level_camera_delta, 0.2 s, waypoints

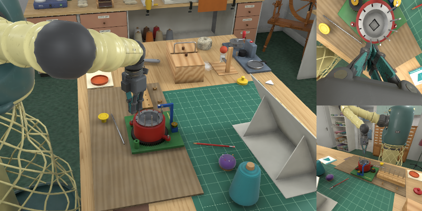R -84 719 987, 0 100 0, 68 0 -74, 2. Base. Camera 919, 0 58 81, 100 0 0

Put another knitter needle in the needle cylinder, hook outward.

R499508500500500500498 B501500500
